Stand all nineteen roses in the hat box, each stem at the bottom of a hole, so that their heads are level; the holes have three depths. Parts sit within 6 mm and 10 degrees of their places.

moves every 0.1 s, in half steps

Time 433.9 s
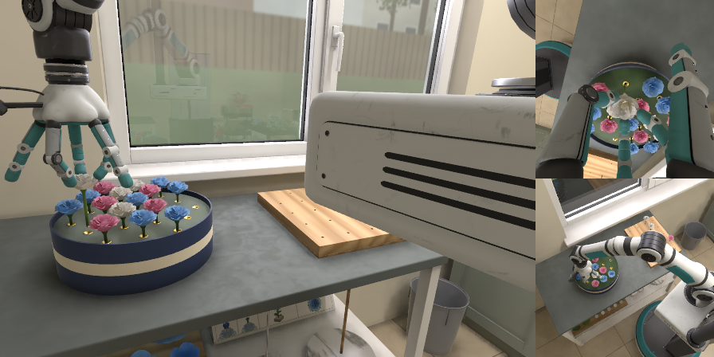C516 R421540378500600500506500600038t500473646i596469642m516522646r484522647l404469642e500422344

R500510500
R503508499
R504508500
R504510500
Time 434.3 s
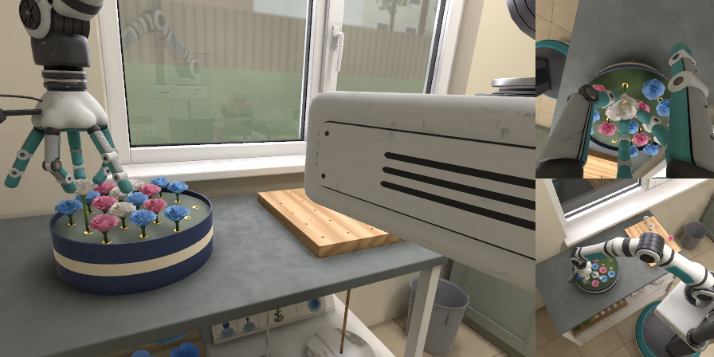C516 R421542378500600501506499600038t500473646i596469642m516522646r484522647l404469642e499423344

R504510500
R503508499
R503508499
R503508499
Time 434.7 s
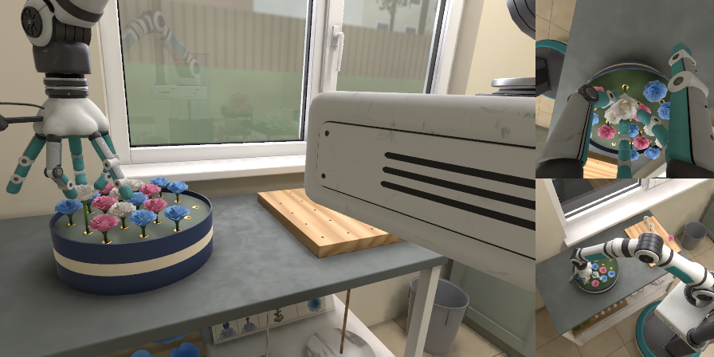C516 R421545378500600501506499600038t500473646i596469642m516522646r484522647l404469642e498424344

R504508500
R504508500m497496499
R504510500
R502510501
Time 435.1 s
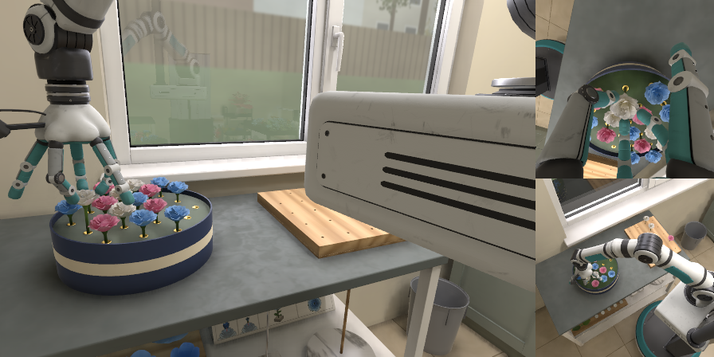C516 R421547378500600501506499600038t500473646i596469642m516523646r484522647l404469642e498425345

R502510501
R503508499
R503508499
R503508499
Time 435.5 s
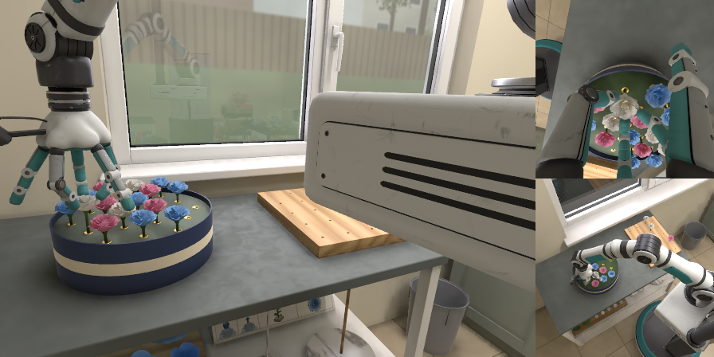C516 R421550378500600501506499600038t500473646i596469642m516522646r484522647l404469642e497427345

R503510499
R503510499
R501510498
R501508498
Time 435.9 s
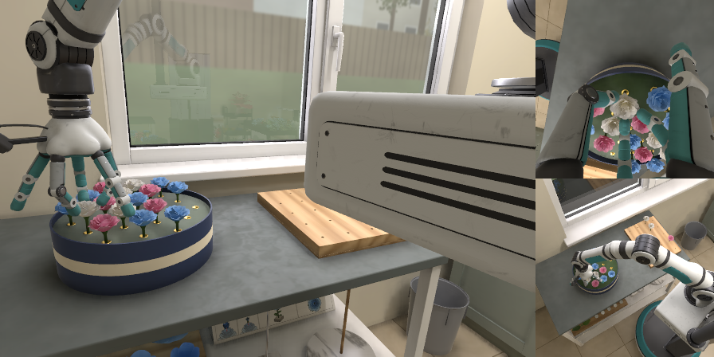C516 R421553378500600501506499600038t500473646i596469642m516522646r484522647l404469642e496428345

R503508499
R503508499
R504504500
R504502500
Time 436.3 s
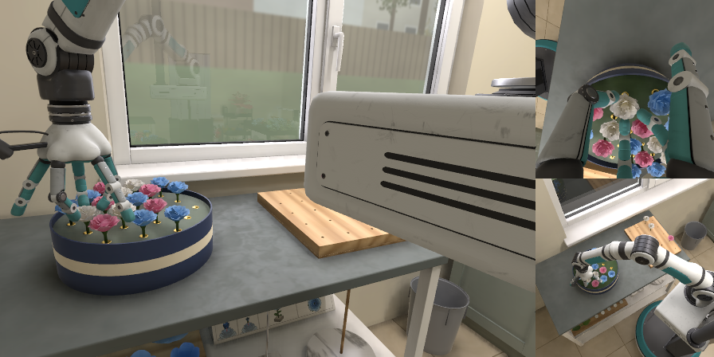C516 R420555378500600501506499600038t500473646i596469642m516522646r484522647l404469642e495429346

R503502499
R503502499
R503502499
R504504498
R503498499
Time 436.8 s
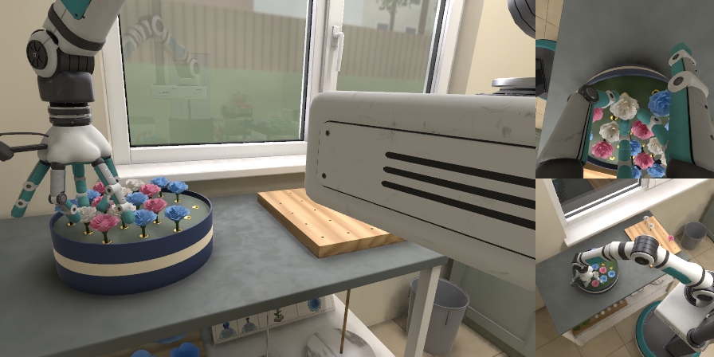C516 R420555378500600501506499600038t500473646i596469642m516522646r484522647l404469642e495430346

hold
hold
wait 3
Rt500505498r503495498
R504498498t500502499m498498499r501498499
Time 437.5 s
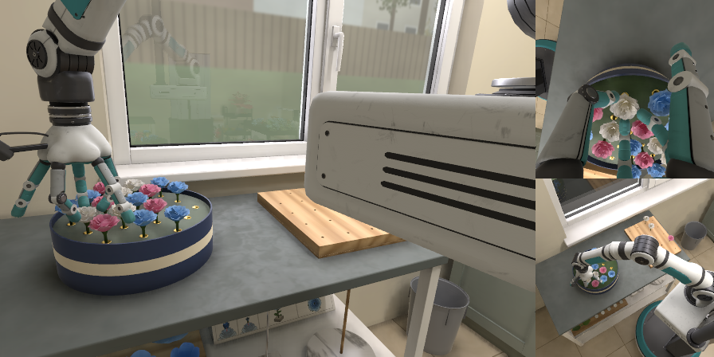C516 R420555378500600501506499600038t500473646i596469642m516523646r484522647l404469642e495430346

Rt500499500m500501500r500501500
hold
Rt500499500m501501500r500501500
Rt500499500m501501500r499501500
Rt500498500m502502500r498502500
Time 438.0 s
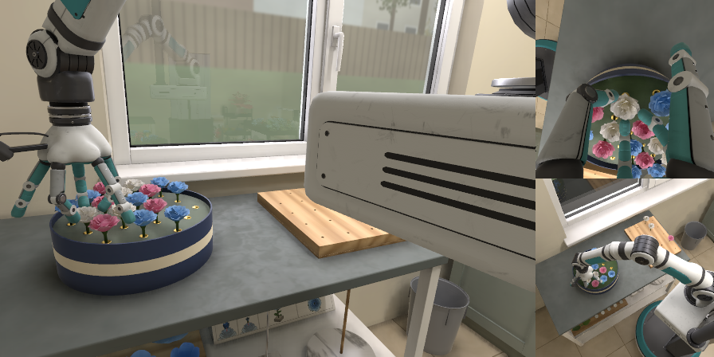C516 R421555378500600501506499600042t500471646i596469642m518524647r483524647l404469642e495430345

Rt500497500m502502500
Rt500498500i501500499l499500499
Ri509497494m500501500r499501500l491497494
Rt500499500i510497493l490497493
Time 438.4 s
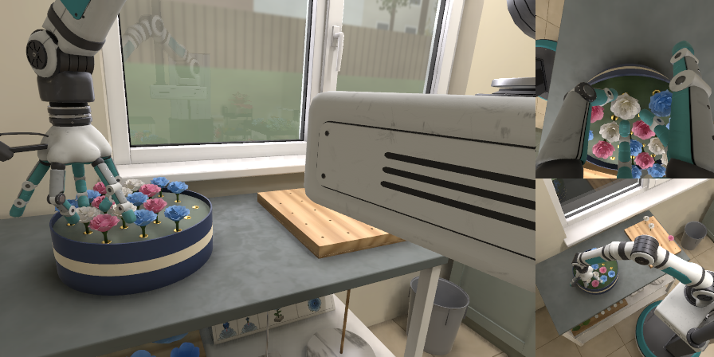C516 R421555378500600501506499600047t500469646i601467639m519526647r481525647l399467639e495430345

Rl491497494
Ri504498496l496499496
Ri504499497l497499497
hold
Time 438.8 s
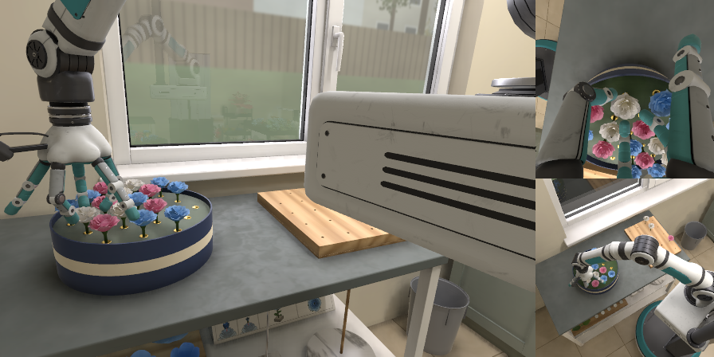C516 R421555378500600501506499600048t500468646i605466636m519526647r481526647l394465635e495430346

Ri506498494l496499497
Ri504498497l496499497
Ri504498497l496499497
R504492500l497499497
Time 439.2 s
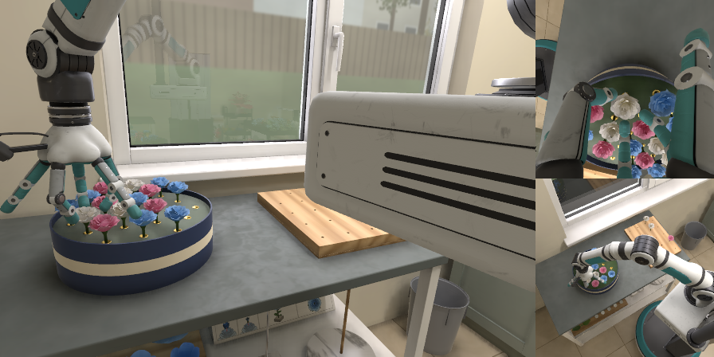C516 R421555378500600501506499600048t500468646i610464632m519526647r481526647l389464631e495430346

R504484500i504499496
R503472499
R503462499i503499497l497499497
R502452501i504499496l498499498
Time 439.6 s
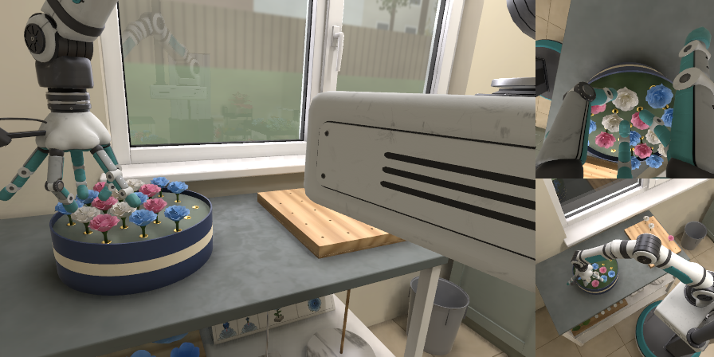C516 R421549378500600501506499600048t500468646i610464632m519526647r481526647l390464632e497427345

R505446503t500499500r500501500
R518446513500498500500t500496500m502503500r498503500l497499497
R534454528500492500500
R550472545500488500500
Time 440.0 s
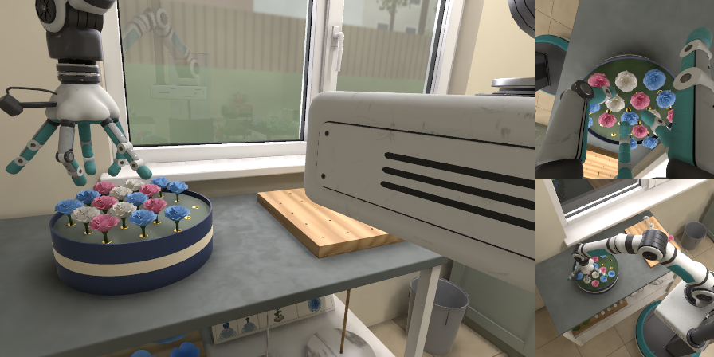C516 R425538382500600501502499600053t500465647i610464632m520528647r480528647l389464631e502420345

R561490557499484502500m501501500l497499497
R565500562499482502500
R566502565500482500500
R567502563500482500500
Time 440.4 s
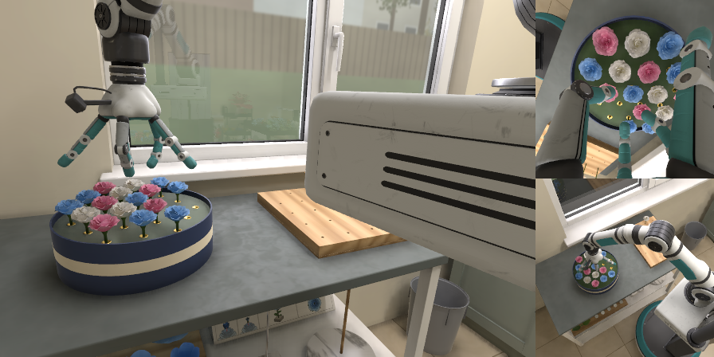C516 R439539397499600501489499599055t500464647i610464632m521529647r479529647l389464631e509416351

R569502560500482500500
R569500560500482500500
R568500561500484500500
R568500561500484500500
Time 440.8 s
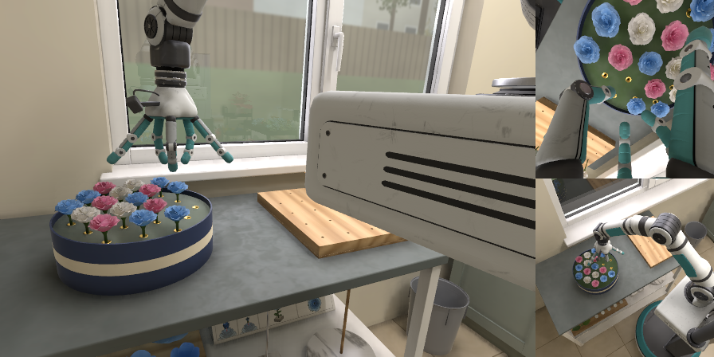C516 R454539410498600500475500597055t500464647i610464632m521529647r479529647l389464631e515414357

R569500562500482500500
R568500564500482500500
R566502565500482500500
R565504562500482500500
